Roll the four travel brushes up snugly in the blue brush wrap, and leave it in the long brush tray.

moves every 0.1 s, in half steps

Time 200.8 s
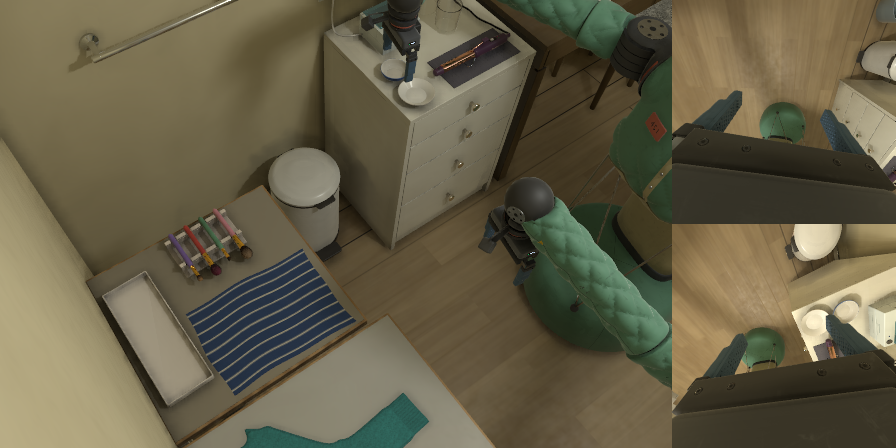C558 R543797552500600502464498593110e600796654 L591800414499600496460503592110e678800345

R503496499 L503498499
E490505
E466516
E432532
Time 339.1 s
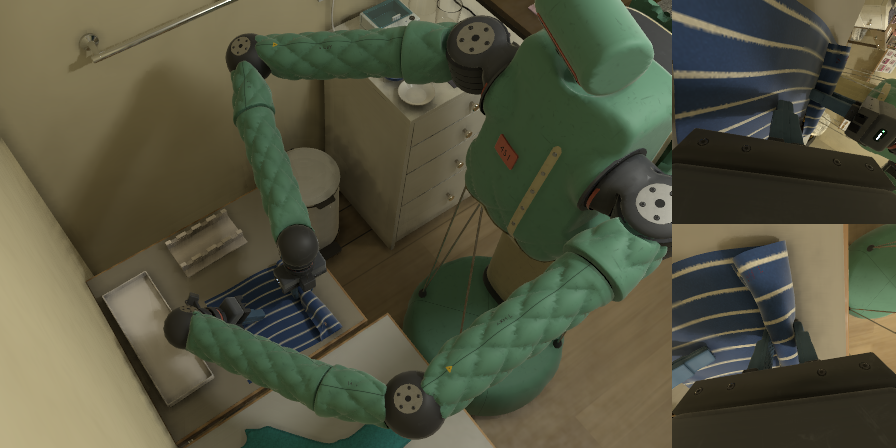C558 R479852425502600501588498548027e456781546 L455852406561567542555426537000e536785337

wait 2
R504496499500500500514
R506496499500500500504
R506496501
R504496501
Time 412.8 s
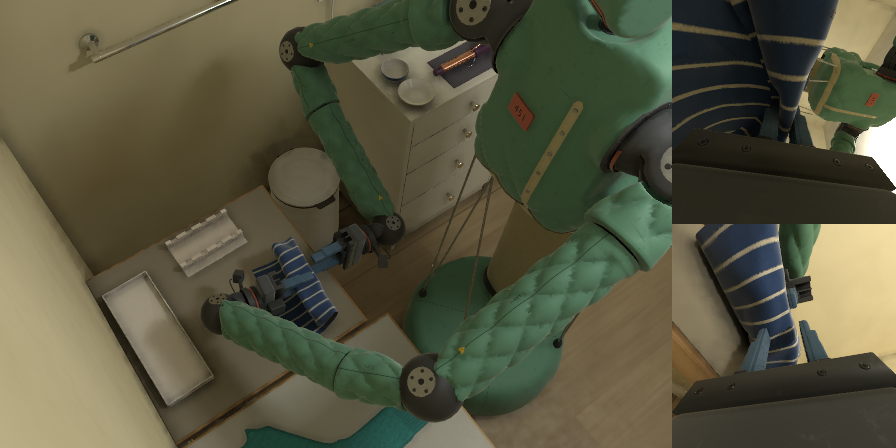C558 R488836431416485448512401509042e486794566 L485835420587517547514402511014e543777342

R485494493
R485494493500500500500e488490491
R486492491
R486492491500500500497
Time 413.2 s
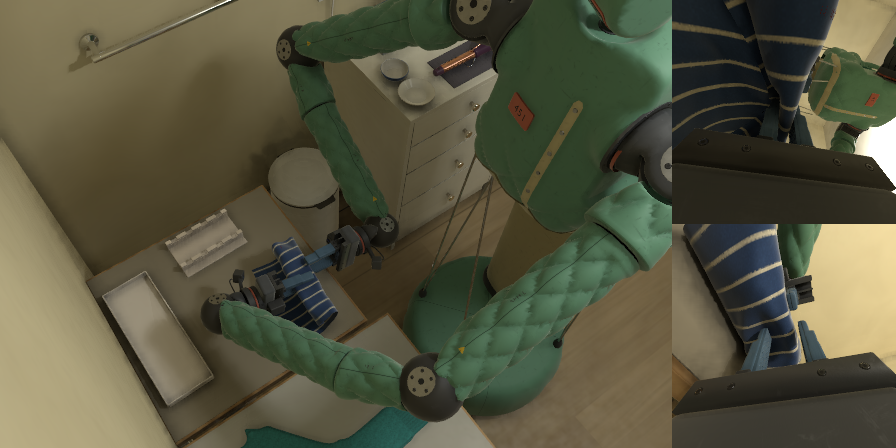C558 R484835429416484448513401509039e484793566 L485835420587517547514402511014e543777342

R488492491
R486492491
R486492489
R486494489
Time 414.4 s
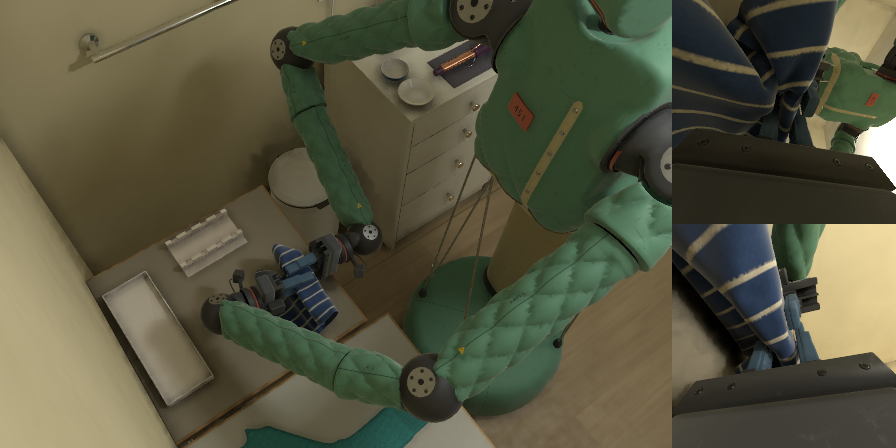C558 R474833423416484448513401510029e481790562 L485835420587517547514402511014e543777342

hold
hold
hold
hold
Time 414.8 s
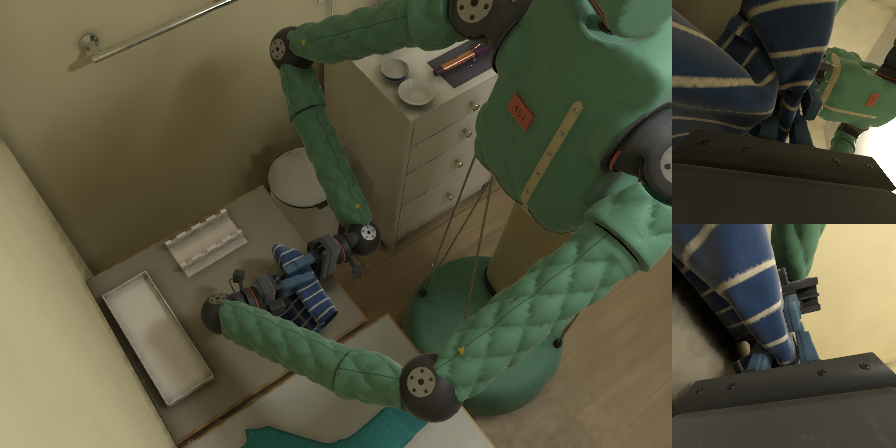C558 R473833423416484448513401510029e481790562 L485835420587517547514402511014e543777342

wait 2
R502498498502500500497
hold
R504496499
R504496499500500500497
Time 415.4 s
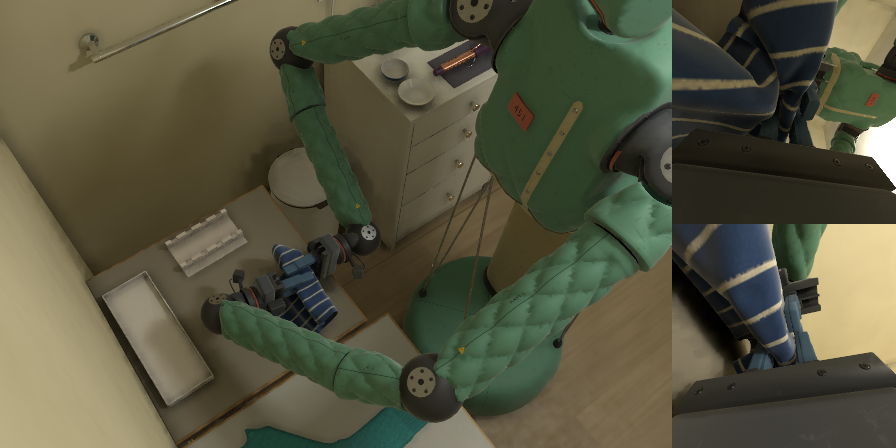C558 R473833423416485447513401509023e480790562 L485835420587517547514402511014e543777342

hold
R502496500500500500497
hold
R502498498500500502497
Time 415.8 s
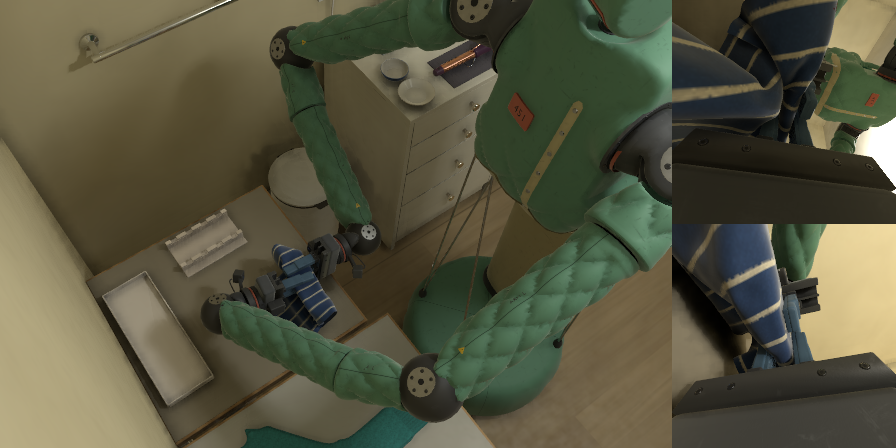C558 R473832423416485447513401509017e480790562 L485835420587517547514402511014e543777342

hold
R504498501500500500497
R504498501
R502498500500500500497
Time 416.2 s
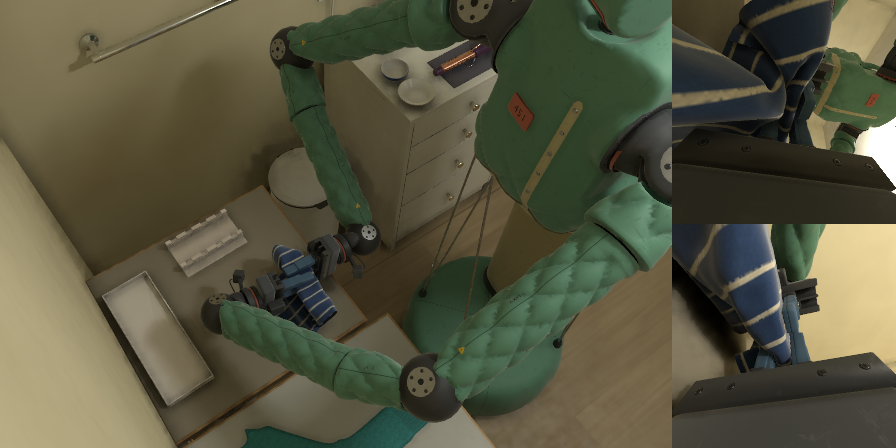C558 R473832423416484448513401509015e481790562 L485836420587517547513402511014e543777342

hold
R502498498500500500497
hold
R504500499500500500497
hold
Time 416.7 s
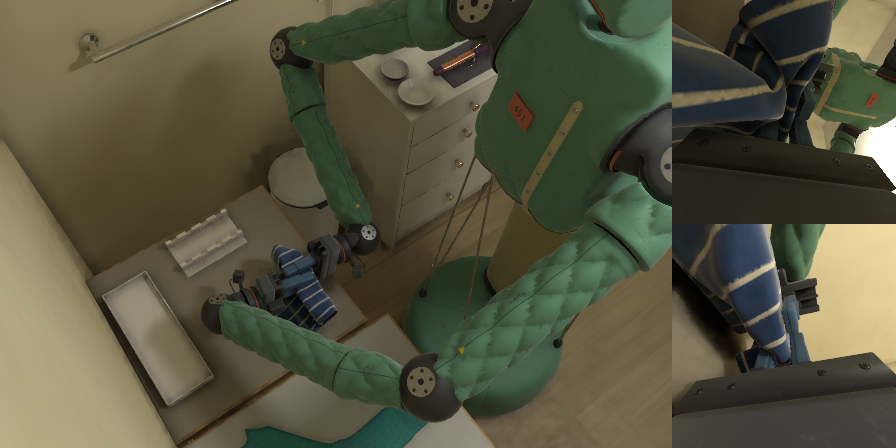C558 R473832422416484448513401509015e481790562 L485835420587517547514402511014e543777342

hold
R502498500
hold
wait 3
L502496498502500500515
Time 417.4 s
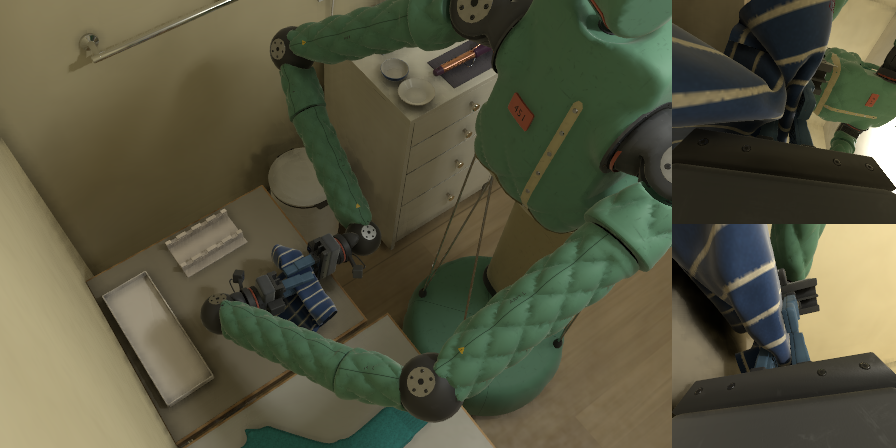C558 R473832423416484447513401509015e481790562 L485835420587517547514402511014e543777342

L502496498502500500508
hold
R502498498500500500497 L504498501500500500500
L500498498
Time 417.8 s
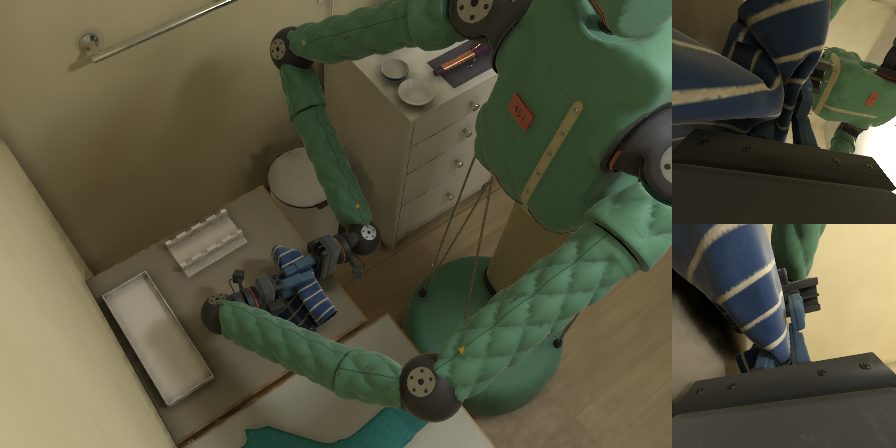C558 R473833423416485447513401509015e481790562 L485835420587517547513401511022e543777342

L497496495e484492517
L493494494e480484518
L493496494e481484520
R504496501 L494496492e481488520
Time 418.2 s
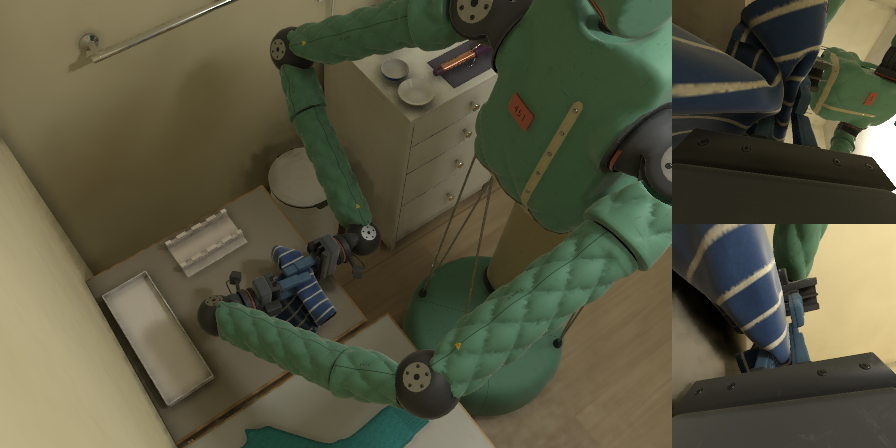C558 R473833422416485448513401509015e481790562 L483835419587517547513401511022e541774343

L494496492e483488519
L497496495e485494519
Le490498518
R502496498 L502498498
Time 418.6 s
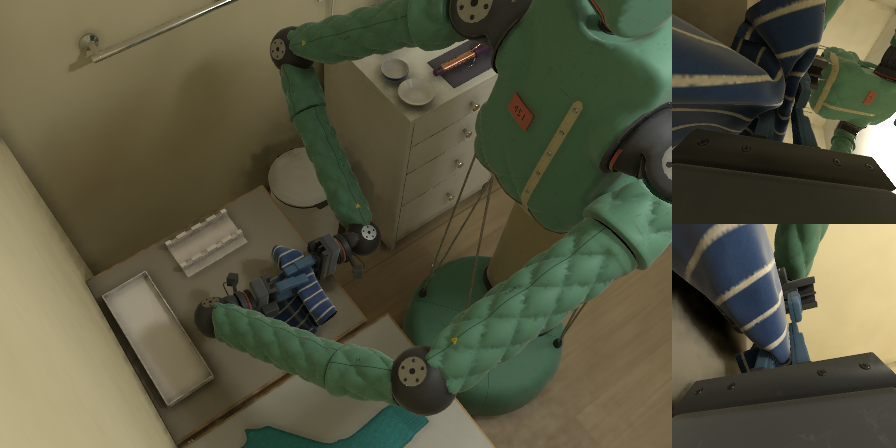C558 R473833423416485448513401509015e481790562 L482835418587517547513401511022e539771343

hold
L504496501500500500496
L504496501
hold
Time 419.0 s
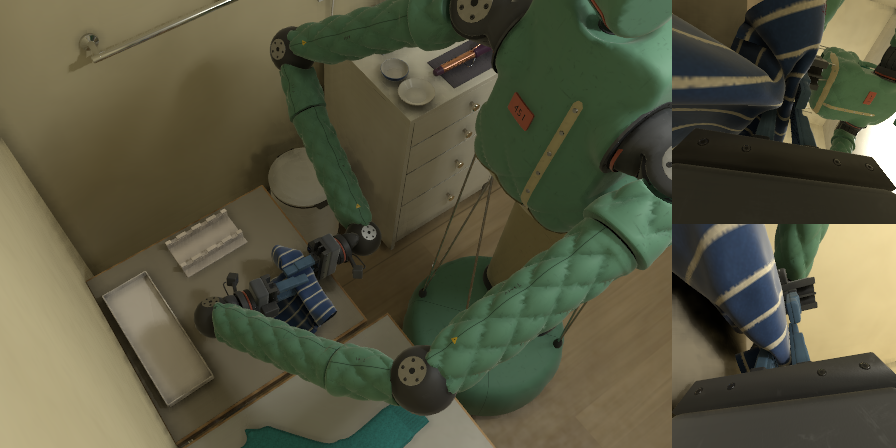C558 R473833423416485447513401509015e481790562 L482835418587517547513401511020e539771343

L502498498500500500496
hold
L504496499500500502496
hold
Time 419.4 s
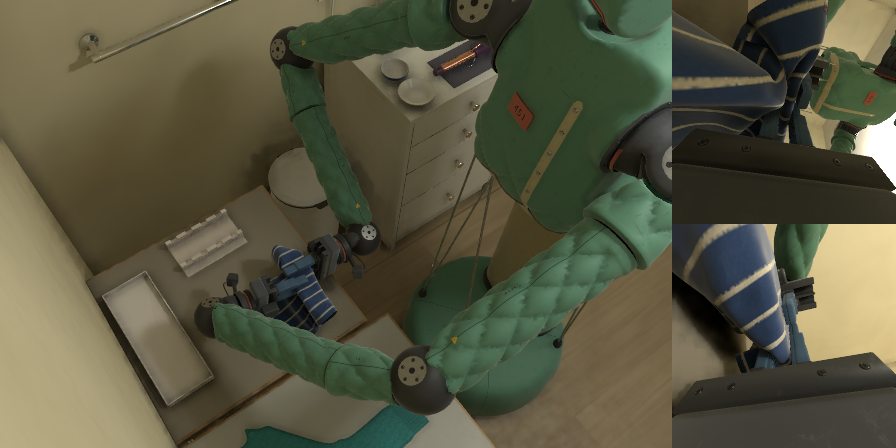C558 R473833423416484447513401509015e481790562 L482835418587517547513402511014e539771343

hold
hold
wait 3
R502498500500500500514
R504498501500500500509
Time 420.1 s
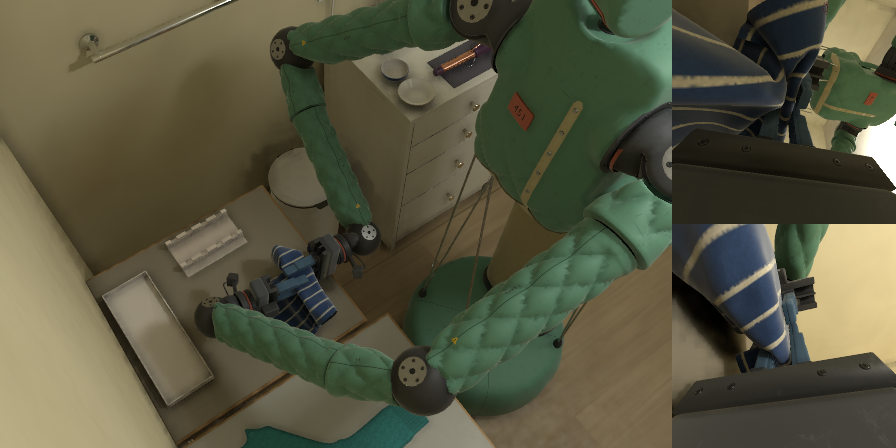C558 R473833423416484447513401509019e481790562 L482835418587517547514402511014e539771343

hold
R504498499
R502498498
hold
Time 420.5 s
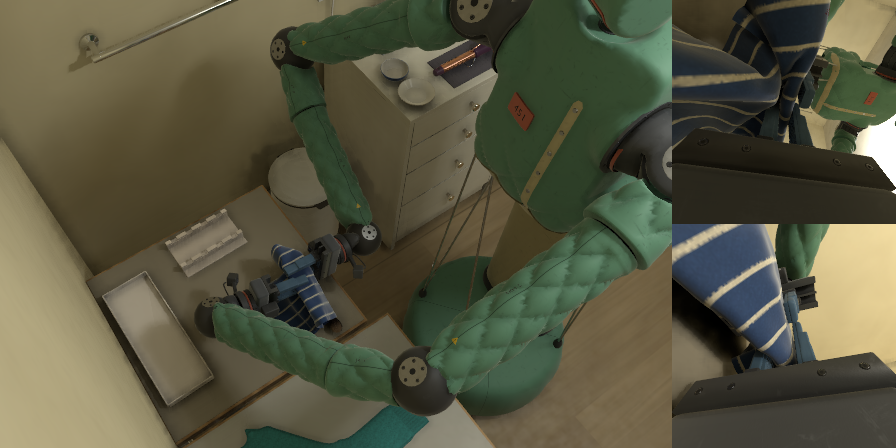C558 R474833423416485447513401509024e481790562 L482835418587517547514402511014e539771343

R500496498
R498496498
R495496495
R493494494
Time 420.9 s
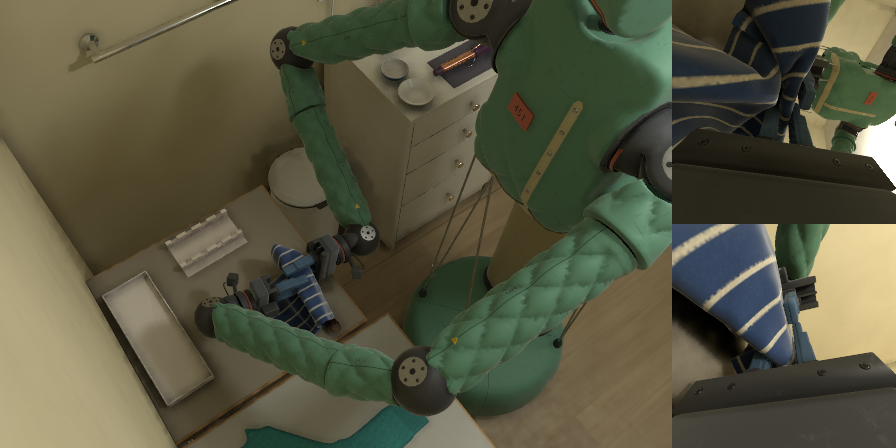C558 R473833422416485447513401509024e481790562 L482835418587517547514402511014e539771343

R494494492
R494494492
R492496492
R492496492
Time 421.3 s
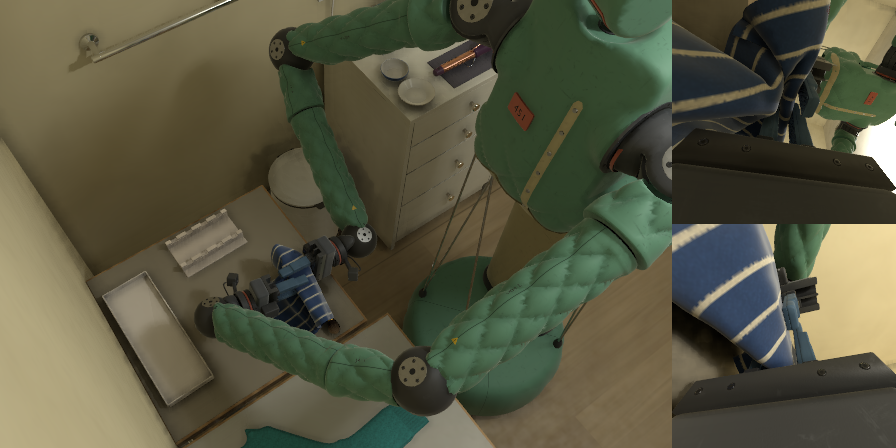C558 R470832421416485447513401509024e480790561 L482835418587517547514402511014e539771343

R494496492
R495494495
R497494497500500500497
R500494500
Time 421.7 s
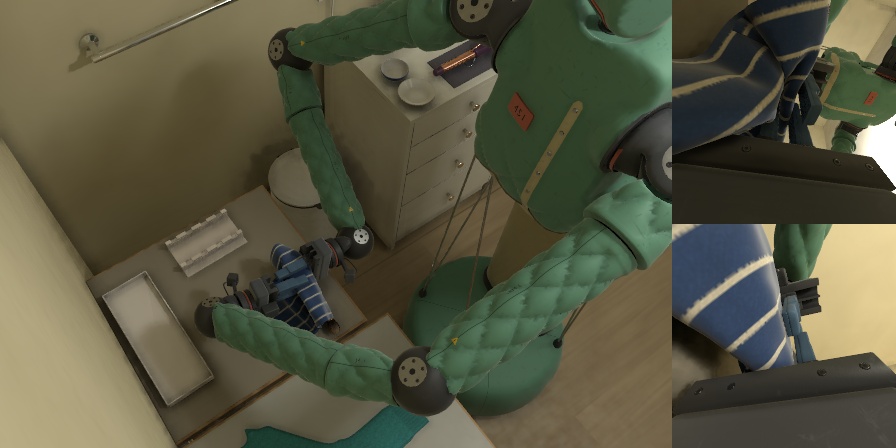C558 R469832420416485447512401509024e480790561 L482835418587517547514402511014e539771343

R502494500500500502497
R502496498500500502497e494496492
R502496498500500500497
R502496498500500500497
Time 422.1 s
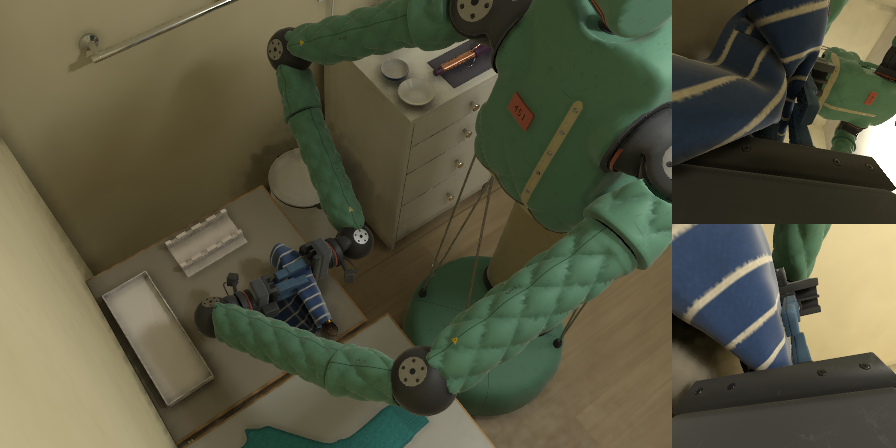C558 R469831420416484447513401509017e479789560 L482835418587517547514402511014e539771343

R502498498500500500497
R502496500500500500497
L502496500
R502496498500500500497
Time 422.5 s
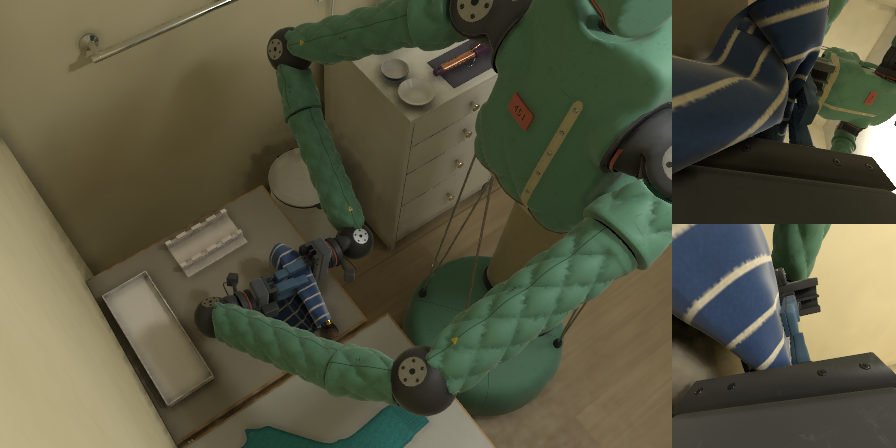C558 R469831420416484447513401509016e479789560 L482835418587517547514402511014e539771343

hold
R504498499500500500497
hold
hold
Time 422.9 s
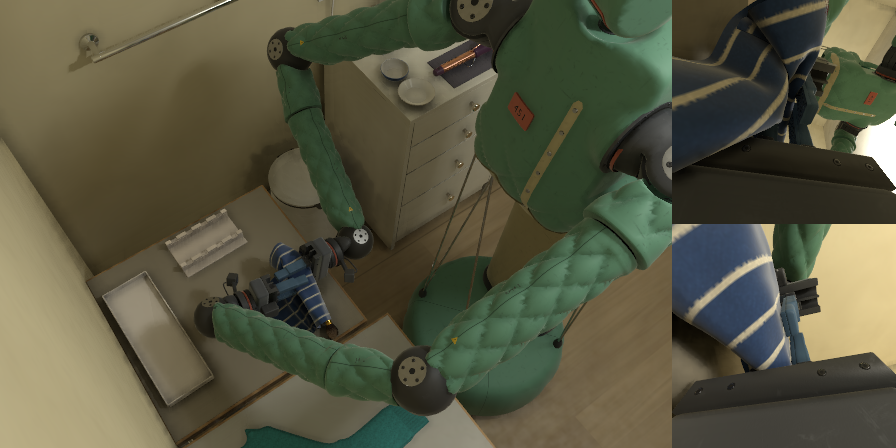C558 R469832420416484447513401509016e479789560 L482835418587517547514402511014e539771343

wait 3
L502496500500500500515
L502496500500500500509
hold
R502496498500500500497 L504498499
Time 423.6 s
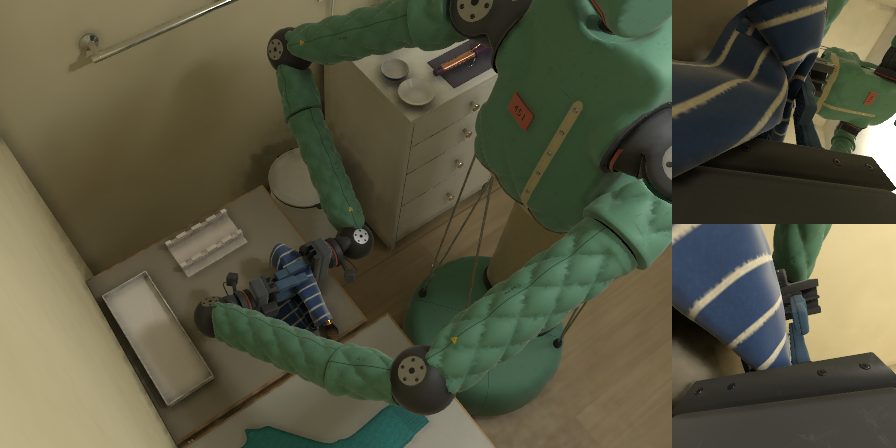C558 R469832420416484447513401509015e479789560 L482835418587517547513402511026e539771343

hold
hold
L502496498
L497496497e485496521
